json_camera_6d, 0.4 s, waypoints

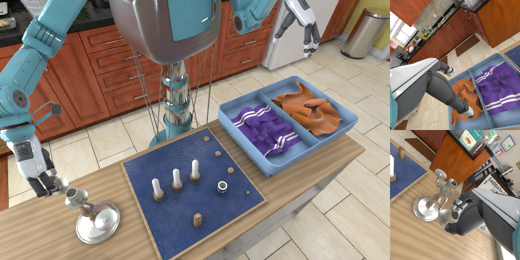R -381 134 576, -3 65 76, 36 72 -59, 38, tips 15 20 124, 24 73 125, 7 73 125. L 311 -271 694, -2 66 75, -69 -55 46, 96, tips 15 12 123, 21 -106 124, 4 -106 125. Base. Camera 713, 2 -66 -75
{"right": {"position": [-0.381, 0.134, 0.576], "rotation": [0.931, -0.260, 0.256, 0.364, 0.717, -0.594], "gripper": 0.038, "thumb": [0.015, 0.020, 0.124], "index": [0.024, 0.073, 0.125], "middle": [0.007, 0.073, 0.125]}, "left": {"position": [0.311, -0.271, 0.694], "rotation": [-0.719, 0.516, -0.465, -0.695, -0.550, 0.463], "gripper": 0.096, "thumb": [0.015, 0.012, 0.123], "index": [0.021, -0.106, 0.124], "middle": [0.004, -0.106, 0.125]}, "base": [0.000, 0.000, 0.000]}

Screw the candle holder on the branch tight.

{"right": {"position": [-0.380, 0.136, 0.573], "rotation": [0.318, -0.714, 0.624, 0.948, 0.253, -0.194], "gripper": 0.020, "thumb": [0.016, 0.033, 0.122], "index": [0.023, 0.067, 0.124], "middle": [0.007, 0.067, 0.124]}, "left": {"position": [0.311, -0.270, 0.693], "rotation": [-0.719, 0.517, -0.465, -0.695, -0.550, 0.463], "gripper": 0.096, "thumb": [0.015, 0.012, 0.123], "index": [0.021, -0.106, 0.124], "middle": [0.004, -0.106, 0.125]}, "base": [0.000, 0.000, 0.000]}
